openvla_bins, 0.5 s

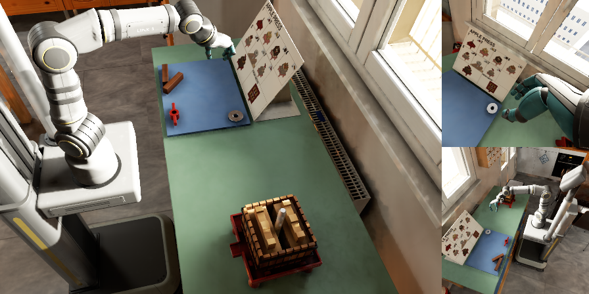R -11 -275 1041, -16 35 92, 97 -13 22, 33, tips 12 16 105, 18 62 106, 3 62 106. Base. Camera 987, 1 -63 -78

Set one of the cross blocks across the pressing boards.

99 116 212 108 115 163 104 128 128 128 128 128 128 128 128 128 128 128 128
